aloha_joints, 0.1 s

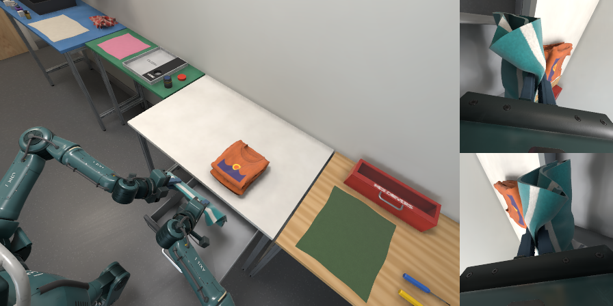R joints 85 34 -79 115 40 -80 -13, 551 -70 928, 79 14 -60, -61 0 -79, 8. L joints 106 33 -102 115 48 -69 0, 546 67 925, 78 -13 -62, 62 -1 78, 8. Torso joints 250. Base. Camera 297 -302 1690, 51 33 -80, 63 -77 9
[1.847, 0.581, -1.784, 2.005, 0.843, -1.203, -0.005, 0.07, 1.483, 0.596, -1.377, 2.004, 0.696, -1.402, -0.233, 0.07, 0.250, 0.000, 0.000, 0.000]

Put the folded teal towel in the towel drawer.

[1.848, 0.582, -1.784, 2.004, 0.847, -1.203, -0.007, 0.06, 1.484, 0.595, -1.376, 2.002, 0.701, -1.403, -0.234, 0.05, 0.250, 0.000, -0.024, 0.000]
